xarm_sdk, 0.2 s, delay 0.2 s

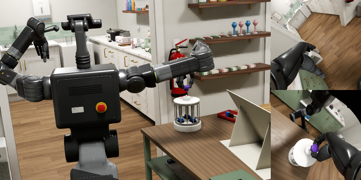R 259 -528 1126, -1 0 -100, -28 96 0, 27, tips 15 27 124, 24 69 125, 6 69 125, -10 43 56, -22 42 51. L 468 219 1310, 0 0 -100, -100 0 0, 96, tips 15 12 123, 21 -106 124, 4 -106 125, -13 -107 122, -28 -104 102. Base. Camera -1632 -52 1625, 96 -10 -25, -12 -99 -7
right.set_servo_cartesian([259.2, -528.4, 1125.7, 180.0, -0.3, -163.7])
right.set_gripper_position(241)
right.move_thumb(15.0, 26.6, 124.0)
right.move_index(23.8, 68.6, 125.3)
right.move_middle(5.9, 69.1, 124.6)
right.move_ring(-10.0, 43.0, 55.9)
right.move_little(-21.7, 41.5, 51.0)
left.set_servo_cartesian([468.0, 218.7, 1310.0, -179.9, 0.0, -89.9])
left.set_gripper_position(850)
left.move_thumb(15.0, 12.0, 123.1)
left.move_index(21.1, -105.7, 124.2)
left.move_middle(4.0, -106.2, 125.3)
left.move_ring(-12.6, -106.9, 121.5)
left.move_little(-28.2, -104.4, 102.2)
base.move(0.0, 0.0, 0.0)

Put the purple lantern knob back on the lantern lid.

right.set_servo_cartesian([258.3, -526.4, 1111.0, 179.4, 0.1, -163.0])
right.set_gripper_position(112)
right.move_thumb(17.2, 52.7, 115.0)
right.move_index(21.8, 54.3, 120.7)
right.move_middle(5.8, 56.7, 120.1)
right.move_ring(-10.0, 42.6, 55.9)
right.move_little(-21.0, 40.7, 51.7)
left.set_servo_cartesian([468.0, 216.9, 1310.4, -179.8, 0.1, -90.0])
base.move(-0.1, 0.0, 0.0)
